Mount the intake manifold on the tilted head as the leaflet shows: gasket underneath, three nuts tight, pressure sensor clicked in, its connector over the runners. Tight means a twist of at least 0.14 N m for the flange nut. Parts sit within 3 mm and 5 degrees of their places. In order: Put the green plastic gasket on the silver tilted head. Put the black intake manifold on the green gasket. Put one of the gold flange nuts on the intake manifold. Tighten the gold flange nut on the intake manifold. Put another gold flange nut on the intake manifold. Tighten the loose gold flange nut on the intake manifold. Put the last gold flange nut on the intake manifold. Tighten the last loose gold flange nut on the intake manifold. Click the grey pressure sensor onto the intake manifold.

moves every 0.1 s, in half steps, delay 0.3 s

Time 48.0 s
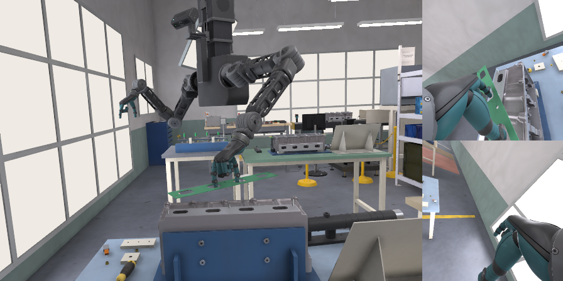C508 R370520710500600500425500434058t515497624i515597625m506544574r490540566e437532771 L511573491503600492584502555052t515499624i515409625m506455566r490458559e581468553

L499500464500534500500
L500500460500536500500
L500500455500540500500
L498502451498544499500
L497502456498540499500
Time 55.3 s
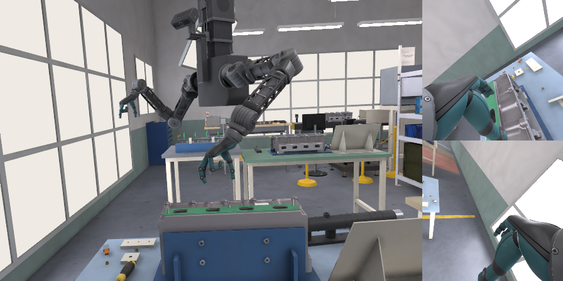C508 R370520710500600500425500434058t515497624i515597625m506544574r490540566e437532771 L503569495505600491597497524084t515503624i523404626m506403625r490459566e579471552

L469486556509472501500t500501500e499484502
L466482557510470499500e497488501
L461482565510466499500
L461482565508466498500
L474486540504478500500
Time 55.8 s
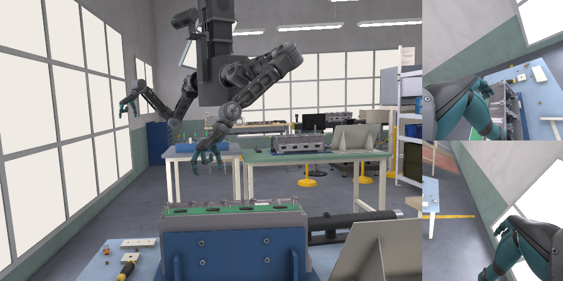C508 R370520710500600500425500434058t515497624i515597625m506544574r490540566e437532771 L495565511506600500588495547079t515500624i523406626m507406625r490460566e580464553

Lm499500500
hold
L500500500
B500500501
B501501506
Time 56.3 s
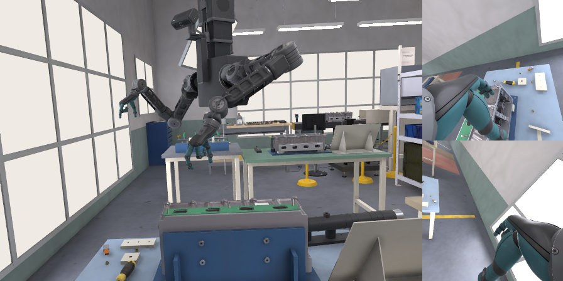C508 R370520710500600500425500434058t515497624i515597625m506544574r490540566e436532771 L488562521507600505578492563080t515500625i523406626m506406625r490460566e579465553

B502504514
B504507524
B506509535
B507510544
B509512552
B511514559
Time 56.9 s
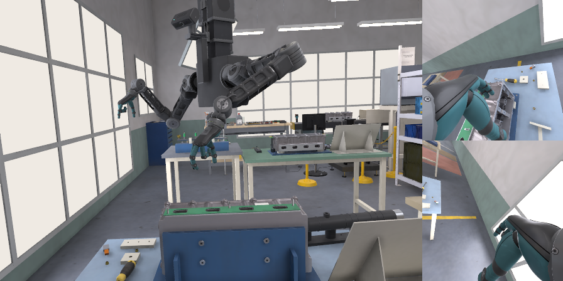C508 R370520703500600500427500431058t515497624i515597625m506544574r490540566e433532767 L495562519506600506575492565080t515500625i523406626m506406625r490460566e584465554

B514516567
B516517572
B517518577
B519517580
B522516583
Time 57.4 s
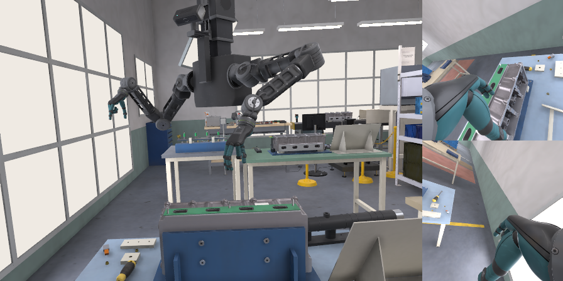C508 R367520666500600500442500418058t515497624i515597625m506544574r490540566e417532741 L526562510505600507561492579080t515500625i523406626m506406625r490460566e607465561

B523515584
B523514584
B523513582
B523511580
B523508576
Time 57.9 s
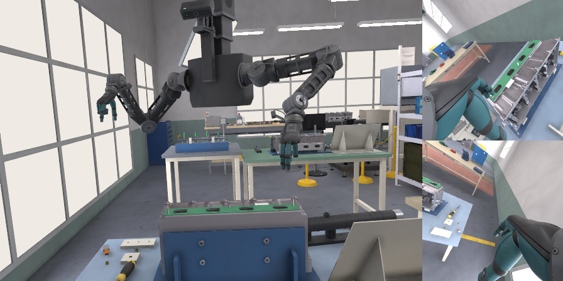C508 R374520610500600500469500405058t515497624i515597625m506544574r490540566e400532696 L572562506503600508535492593080t515500625i523406626m506406625r490460566e634465580

B521506571
B519505565
B517503558
B515502550
B513501541
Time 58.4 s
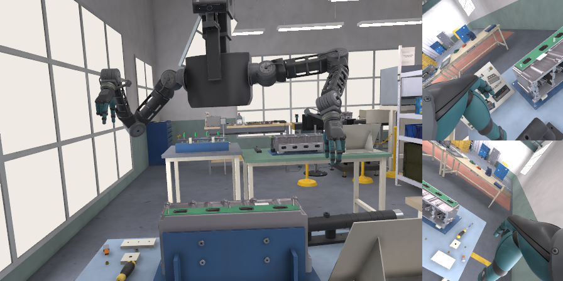C508 R393520559500600500497500400058t515497624i515597625m506544574r490540566e394532649 L612562516500600508508492599080t515500625i523406626m506406625r490460566e651465604

L502500501 B510501532
B506501523
B503500513
hold
hold
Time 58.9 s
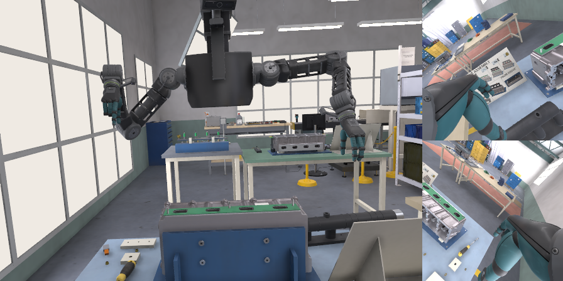C508 R409520532500600500514500401058t515497624i515597625m506544574r490540566e395532621 L632562527499600508490492599080t515500625i523406626m506406625r490460566e656465621

hold
hold
hold
R500502500 L500502500
R500510500e500510500 L500510500e500510500
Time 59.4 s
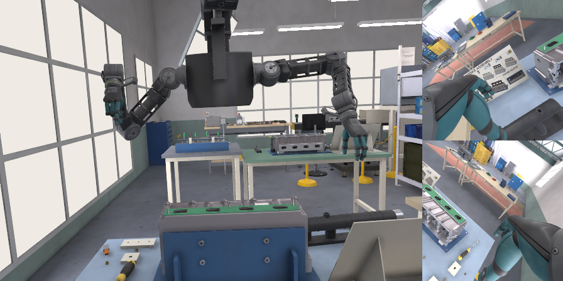C508 R412520529500600500516500401058t515497624i515597625m506544574r490540566e395532617 L635562529499600508488492599080t515500625i523406626m506406625r490460566e656465623

R500522500e500522500 L500522500e500522500
R500534500e498534499 L500534500e500534500
R500542500e500542500 L500542500e500542500
R500552500e502548504 L500552500e501548498
R500554500e503548507 L500554500e501550498
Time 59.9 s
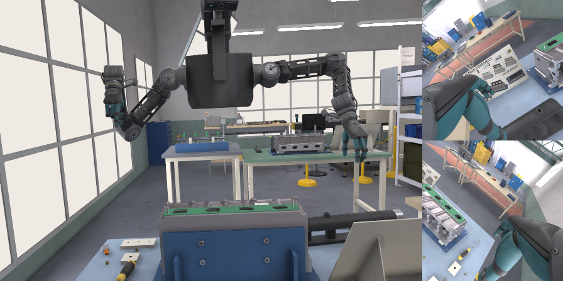C508 R412523529500600500516500401058t515497624i515597625m506544574r490540566e395534618 L635564529499600508488492599080t515500625i523406626m506406625r490460566e656467623

R500548500e502546504 L500548500e500546500
R500542500e500542500 L500544500e500542500
R500542500e500542500 L500542500e500542500
R500540500e498542499 L500540500e499542502
R500542500e499542497 L500540500e500542500
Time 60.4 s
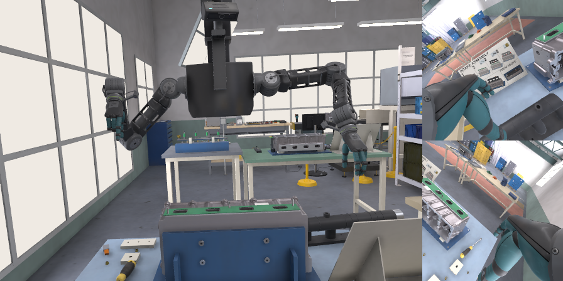C508 R412535529500600500516500401058t515497624i515597625m506544574r490540566e396546618 L635577529499600508488492599080t515500625i523406626m506406625r490460566e656479623

R500542500e500544500 L500542500e500542500
R500544500e500544500 L500544500e500544500
R500544500e500544500 L500546500e500546500
R500542500e500544500 L500544500e500544500
R500542500e500542500 L500542500e500542500
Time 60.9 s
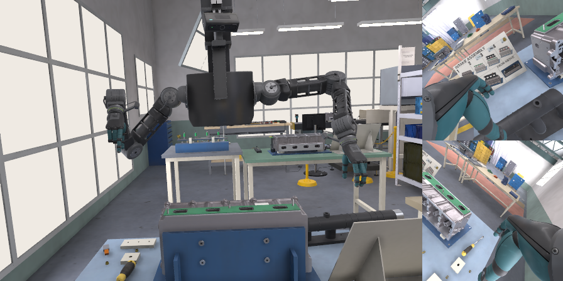C508 R412547529500600500516500401058t515497624i515597625m506544574r490540566e396558618 L635588529499600508488492599080t515500625i523406626m506406625r490460566e656490623

R500540500e500542500 L500540500e500540500
R500542500e500542500 L500542500e500542500
R500542500e500542500 L500540500e500542500
R500536500e498540496 L500534500e499538502
R500524500e495532492 L500524500e500528504
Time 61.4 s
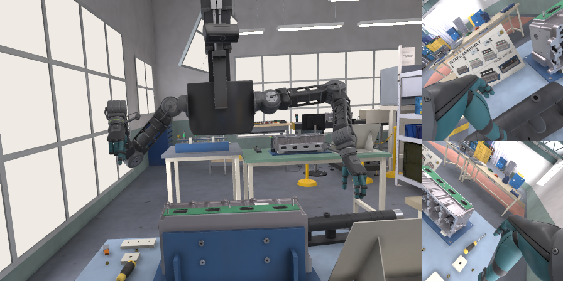C508 R412558529500600500516500401058t515497624i515597625m506544574r490540566e396569618 L635600529499600508488492599080t515500625i523406626m506406625r490460566e656502623

hold
hold
hold
hold
hold
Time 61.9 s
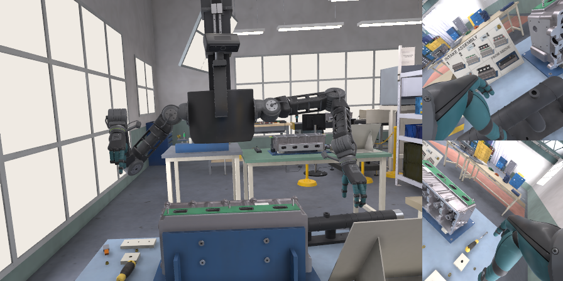C508 R412565529500600500516500401058t515497624i515597625m506544574r490540566e395578617 L635607529499600508488492599080t515500625i523406626m506406625r490460566e656510623

L499530502
L497556501
L497570501501500498500
L497568501
L499562502
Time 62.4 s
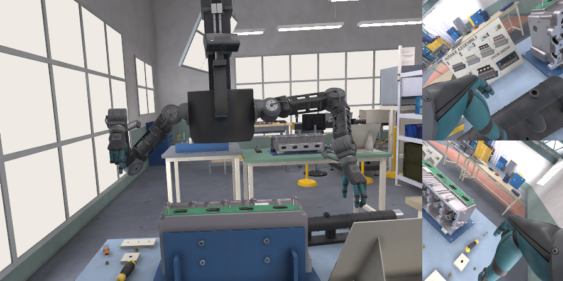C508 R412565529500600500516500401058t515497624i515597625m506544574r490540566e395577617 L635609529499600508488492599080t515500625i523406626m506406625r490460566e656511623

L500554500
L500542500
L498528499
L500514500
hold
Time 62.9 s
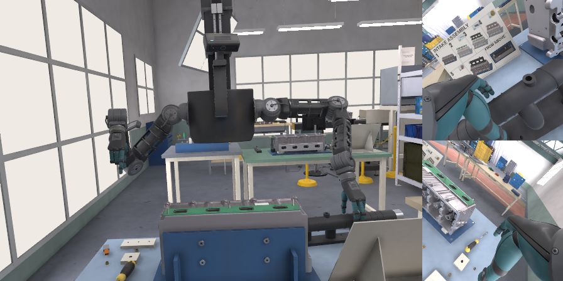C508 R412565529500600500516500401058t515497624i515597625m506544574r490540566e395577617 L634626529500600509488491599080t515500625i523406626m506406625r490460566e656521618

hold
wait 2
Lt500496500i500504500m500505500
hold
Lt500496500m500505500
Lt500496500i500504500m500505500
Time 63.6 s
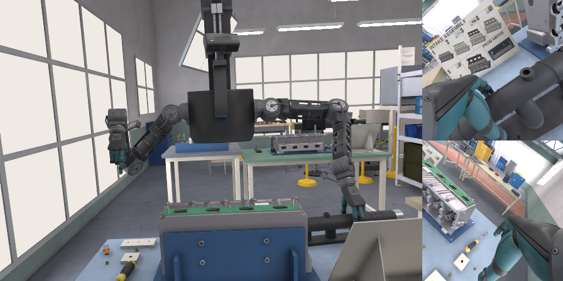C508 R412565529500600500516500401058t515497624i515597625m506544574r490540566e395577617 L634630529500600509488491599080t515500625i523406626m506406625r490460566e656524617

Lt500496500m500505500
Lt500496500i500504500m500505500
Lt500496500i500504500m500505500
Lt500496500m500505500
Lt500496500i500504500m500505500
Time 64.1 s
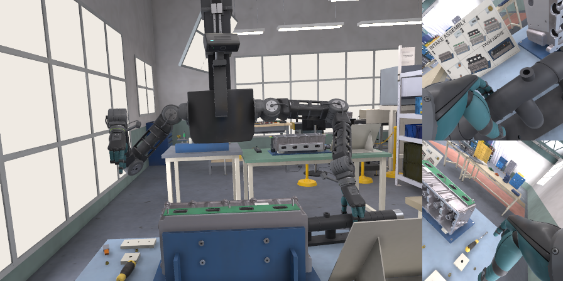C508 R412565529500600500516500401058t515497624i515597625m506544574r490540566e395577617 L634630530500600509488491599067t515495625i523412626m506413625r490460566e656524617

Lt500496500i500504500m501505500
Lt500496500i500504500m501501500
L500500500t500496500i500504500m500499500
Lt500496500i500505500m500499500
Lt500496500i500505500
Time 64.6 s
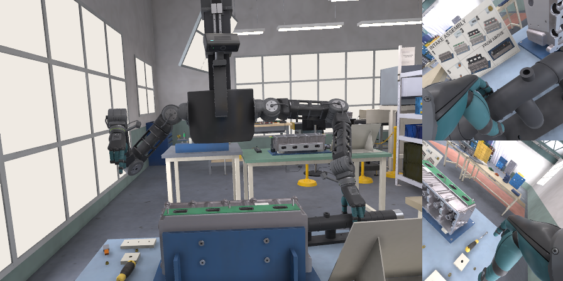C508 R412565529500600500516500401058t515497624i515597625m506544574r490540566e395577617 L634630529500600509488491599055t515489625i523418626m506420625r490460566e656524617

Lt500496500i500500499
Lt500495499i500503499m500503499
Lt501482497i499510499m500509498r500500497
Lt502470492i499518497m499516496
Lt503466490i499520497m499517496r500500497
Lt503465490i498520496m499518496r500500497
Li498520496r500500497
Lt503465489m500517495r500500497
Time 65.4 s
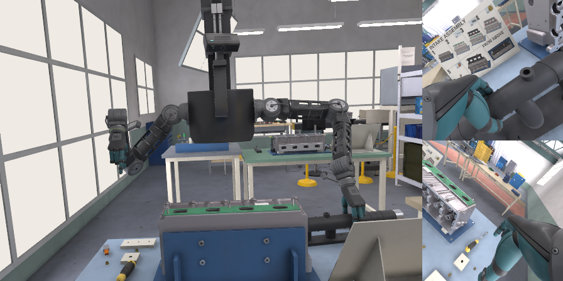C508 R412565529500600500516500401058t515497624i515597625m506544574r490540566e395577617 L634630529500600509488491599046t515482624i523422625m506421625r490459564e656524617

Lr500500497
L500484500
L500460500r500499497
L502426497498502499500
L506396494
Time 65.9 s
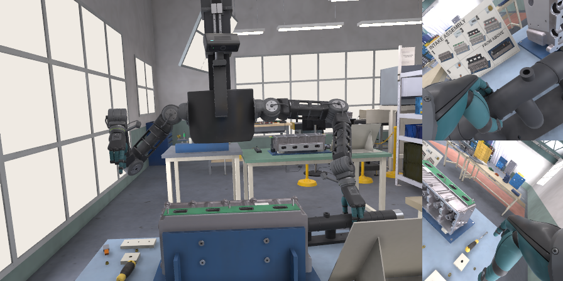C508 R412565529500600500516500401058t515497624i515597625m506544574r490540566e395577617 L634630529500600509488491599045t515482624i523422625m506422625r490459560e656524617

L505376496r500499499
L501374498
L501378498
L501384498
L501382498e487454535
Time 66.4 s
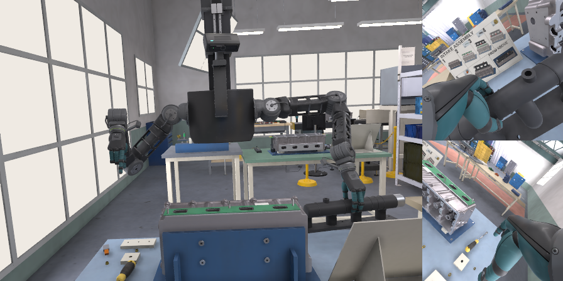C508 R412565529500600500516500401058t515497624i515597625m506544574r490540566e395577617 L634611530500600508489492599045t515483624i523423625m507422625r490458557e656512622

L501382498e486458536
L501382498
L503384499
L504382498
L504382498
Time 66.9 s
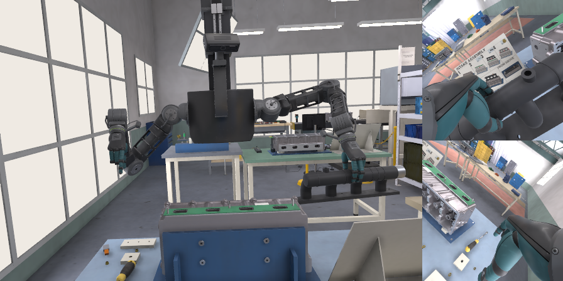C508 R412565529500600500516500401058t515497624i515597625m506544574r490540566e395577617 L634581530500600508489492599045t515483625i523423625m507422625r490458556e653497631

L501406498
L501450498
hold
hold
hold
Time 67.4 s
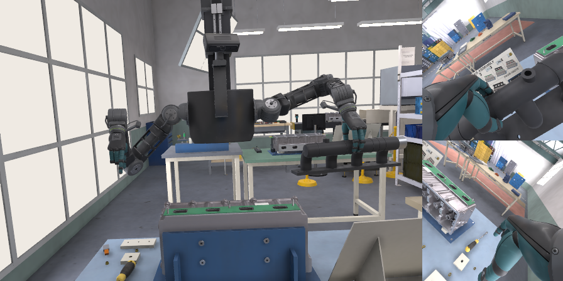C508 R412565529500600500516500401058t515497624i515597625m506544574r490540566e395577617 L634554530500600508489492599045t515483625i523423625m507422625r490458556e650490638

hold
hold
L463490476
L428488454502502501500
L416488446t505464489r500499499
L432488454500502500500
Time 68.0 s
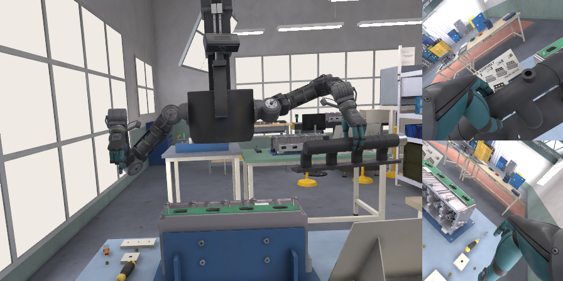C508 R412565529500600500516500401058t515497624i515597625m506544574r490540566e395577617 L634553530500600508489492599045t515483625i523423625m507422625r490458556e650491638

L441488462500502500500
L452490467
L459490471502500501500
L461488475
L460488474
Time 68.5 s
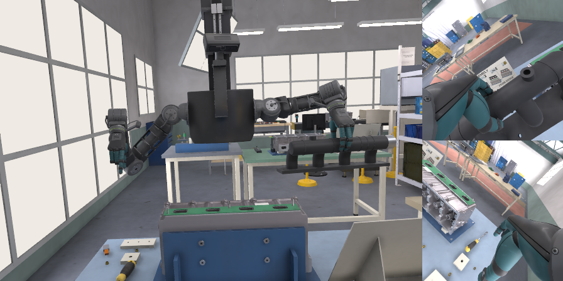C508 R412565529500600500516500401058t515497624i515597625m506544574r490540566e395577617 L616551519500600509491491599045t516483625i523423625m507423625r490457555e656510619

L453488470500502500500
L434488458502504501500
L416486446
L406486440500504500500
L405486441500504500500
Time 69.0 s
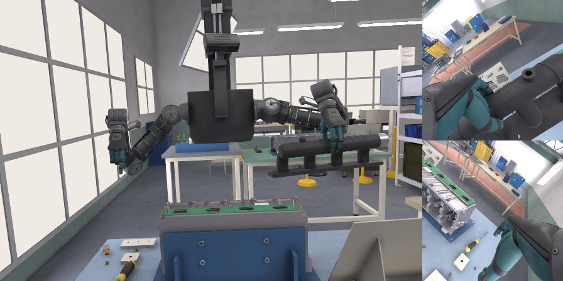C508 R412565529500600500516500401058t515497624i515597625m506544574r490540566e395577617 L605551512499600509491491599045t516483625i523423625m507423625r490457555e650538599

L406486443
L407488441502502501500
L407490441502504501500t502464488m499515496
L407492441
L407494441
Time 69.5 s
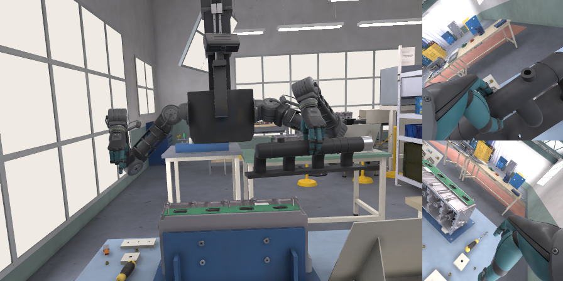C508 R412565529500600500516500401058t515497624i515597625m506544574r490540566e395577617 L582549497499599510494490599045t516483625i523423625m507423625r490457555e633546574

L407496441501502503500
L406498443501504503500
L408500444
L409502442500502500500
L407502441500502500500
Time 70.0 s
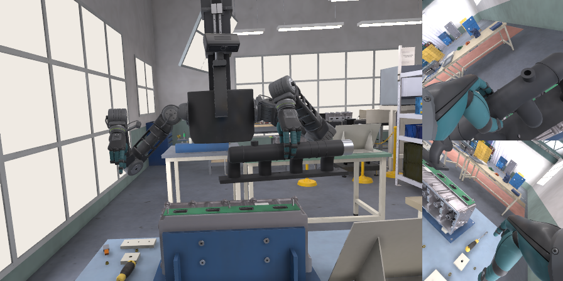C508 R412565529500600500516500401058t515497624i515597625m506544574r490540566e395577617 L557549482499599512496488599045t515482624i523423625m506422625r490457555e612544556

L407504441501504503500
L409506442501504503500
L414506445
L422504451499502502500
L438502460499502502500
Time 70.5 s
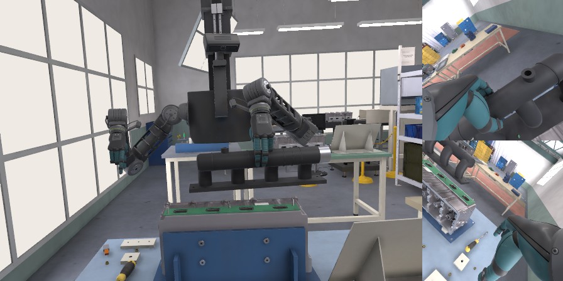C508 R412565529500600500516500401058t515497624i515597625m506544574r490540566e395577617 L532552467499599513499487599045t515482624i523423625m506422625r490457555e589538546

L457502470
L479498484
hold
L502492497
hold
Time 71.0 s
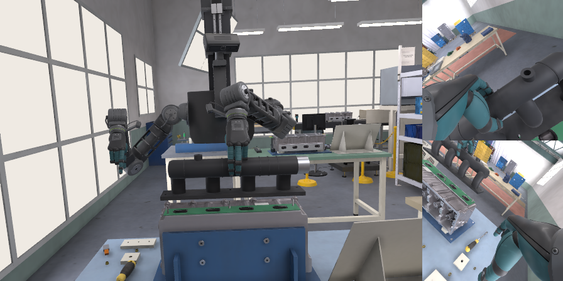C508 R412565529500600500516500401058t515497624i515597625m506544574r490540566e395577617 L514555456498599513500487599045t515482624i523423625m506422625r490457555e568530544

hold
hold
hold
hold
L500490496
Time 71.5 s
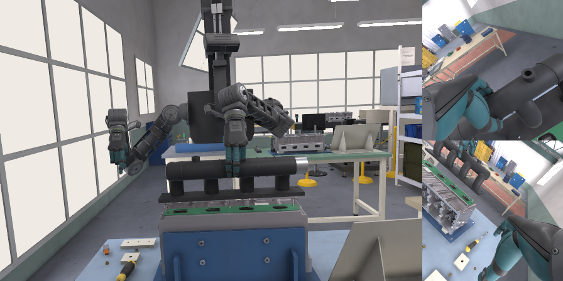C508 R412565529500600500516500401058t515497624i515597625m506544574r490540566e395577617 L513555456498599512500488599045t515482624i523423625m506422625r490457555e567529544

hold
hold
Lt502464489m500516496
hold
L500496504
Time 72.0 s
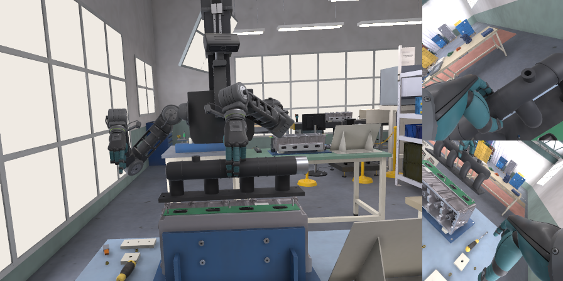C508 R412565529500600500516500401058t515497624i515597625m506544574r490540566e395577617 L513555455498599512500488599045t515482624i523423625m506422625r490457555e567529544

L501504524503502499500
L501510543e542534505
L501514550502502501500e547540508
L502516542502502501500e535534508
L502516523e519522507
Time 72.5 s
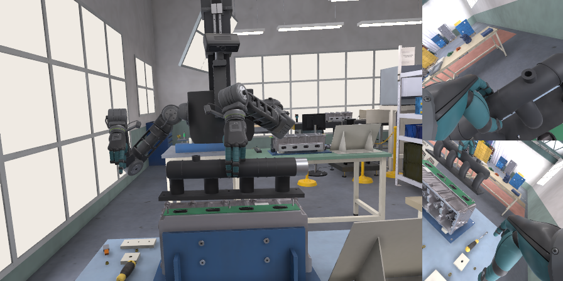C508 R412565529500600500516500401058t515497624i515597625m506544574r490540566e395577617 L513555457498599513501487599045t514482625i523423625m507422625r490457555e569531544

L500516507e510514506
Le501504503
L498496499
hold
hold
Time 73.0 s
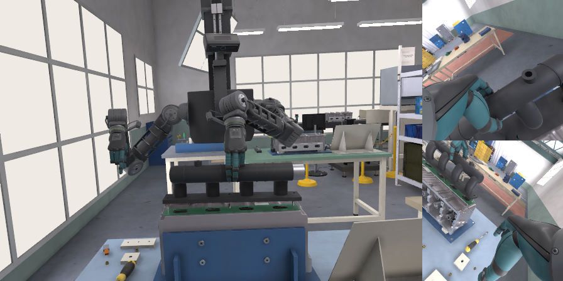C508 R412565529500600500516500401058t515497624i515597625m506544574r490540566e395577617 L514561466498599513502487599045t514482625i524423625m507422625r490457555e576539545

hold
L499494497501500498500t505464488
L499496497499498497500
L499496497498496499500
L499498497498496499500
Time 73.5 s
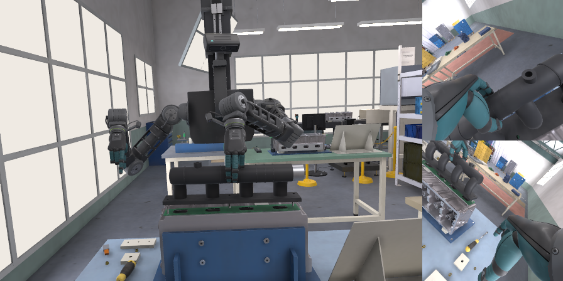C508 R412565529500600500516500401058t515497624i515597625m506544574r490540566e395577617 L514562467498599513502487599045t514482625i524423625m507422625r490457555e576540545

L499500497
L499504497
L499504497
L501504498
L501502498
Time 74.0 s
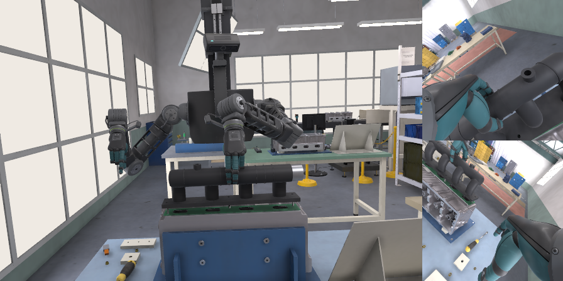C508 R412565529500600500516500401058t515497624i515597625m506544574r490540566e395577617 L513563466499599512500488599045t515482625i524423625m507422625r490457555e576540546

L500502500
hold
hold
L500498500
L499498497
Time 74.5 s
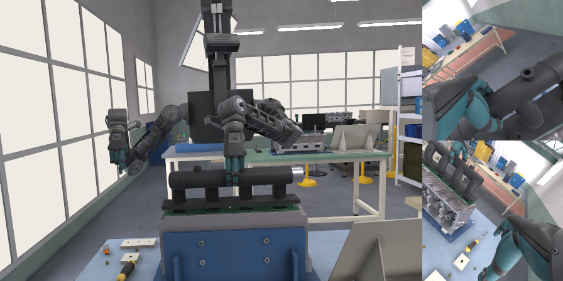C508 R412565529500600500516500401058t515497624i515597625m506544574r490540566e395577617 L513564466499599512500488599045t515482624i524423625m507422625r490457555e576541546

L501496498
R500500500 L503496499
L503496502
L502496504
L501498503
L498498503
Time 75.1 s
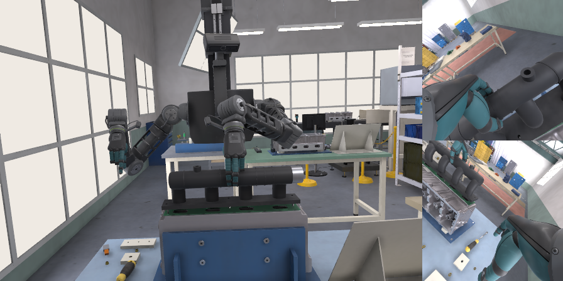C508 R412565529500600500516500401058t515497624i515597625m506544574r490540566e395577617 L513564466499599512500488599045t516482624i524422625m507422625r490457555e575541546

L496498502
L496498500
L495498497
L496498495
L498496496
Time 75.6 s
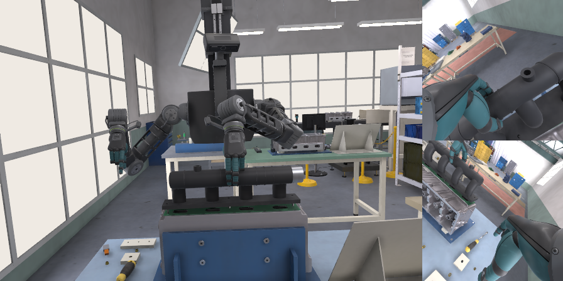C508 R412565529500600500516500401058t515497624i515597625m506544574r490540566e395577617 L514564466499599512499488599045t515482624i523422625m507422625r490457555e576541546

L502496497
L503496499
L502496501
L502498501
L500500500
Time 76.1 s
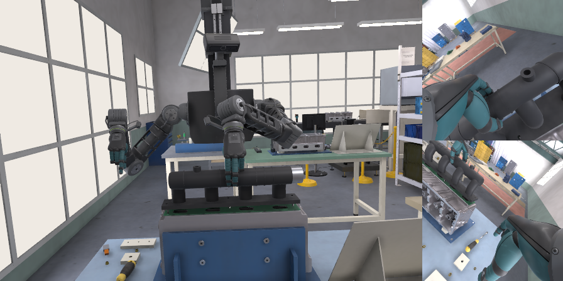C508 R412565529500600500516500401058t515497624i515597625m506544574r490540566e395578617 L513564466499599513500487599045t515482624i523423625m507422625r490457555e575540546

hold
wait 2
L500486500
L501474498
L500464493
L501458484
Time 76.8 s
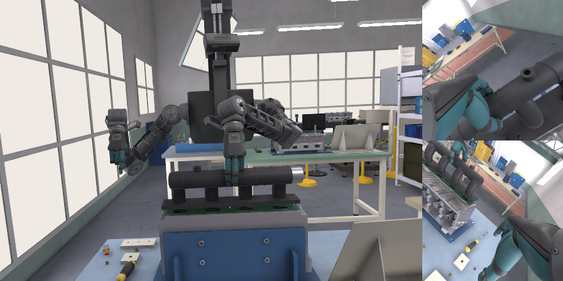C508 R412565529500600500516500401058t515497624i515597625m506544574r490540566e395577617 L513564466499599512500488599045t515482624i524422625m507422625r490457555e575541546

L499462471
L500468460502498501500
L500470455
L499470457
L499480471
